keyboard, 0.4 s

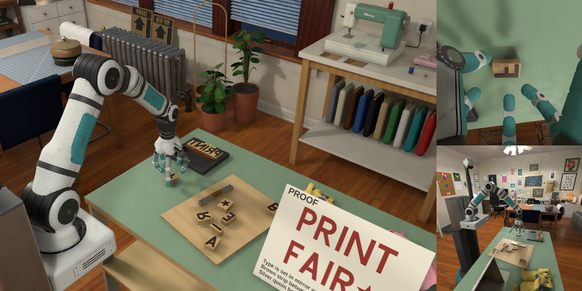R -175 976 1291, 0 100 0, -97 0 26, 53, tips 0 -51 147, 112 -36 129, 16 21 147, -15 21 147, -52 -17 151. Base. Camera 1044, 1 56 83, 100 -1 0

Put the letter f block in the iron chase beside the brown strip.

> a6 s6 q42 little -17 -6 -2
